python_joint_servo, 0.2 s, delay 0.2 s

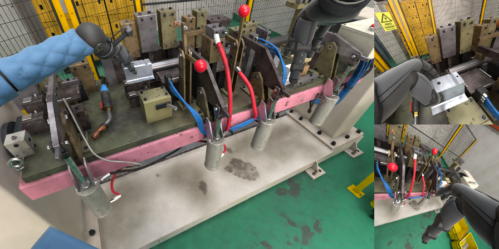R joints 107 21 -81 92 -110 92 -110, 539 -47 358, 0 0 -100, 100 0 0, 96, tips 17 -13 122, 29 106 124, 6 107 125, -18 107 121. L joints 69 58 -62 83 45 -60 81, 656 444 205, 37 -26 -89, -71 -70 -9, 41, tips 16 -19 124, 26 -76 124, 6 -76 124, -13 -42 57. Torso joints 519. Camera 102 30 553, 68 24 -70, 34 -94 0
right.servo_j([1.865, 0.358, -1.420, 1.612, -1.918, 1.598, -1.921])
right.gripper.move(0.096)
right.move_thumb(0.017, -0.013, 0.122)
right.move_index(0.029, 0.106, 0.124)
right.move_middle(0.006, 0.107, 0.125)
right.move_ring(-0.018, 0.107, 0.121)
left.servo_j([1.210, 1.019, -1.086, 1.455, 0.788, -1.041, 1.414])
left.gripper.move(0.041)
left.move_thumb(0.016, -0.019, 0.124)
left.move_index(0.026, -0.076, 0.124)
left.move_middle(0.006, -0.076, 0.124)
left.move_ring(-0.013, -0.042, 0.057)
torso.move(0.519)

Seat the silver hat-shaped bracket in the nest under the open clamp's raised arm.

right.servo_j([1.865, 0.359, -1.419, 1.614, -1.918, 1.599, -1.920])
left.servo_j([1.324, 0.712, -1.080, 1.043, 0.752, -1.003, 1.289])
left.gripper.move(0.026)
left.move_thumb(0.022, -0.058, 0.110)
left.move_index(0.024, -0.056, 0.120)
left.move_middle(0.006, -0.055, 0.117)
left.move_ring(-0.013, -0.041, 0.057)
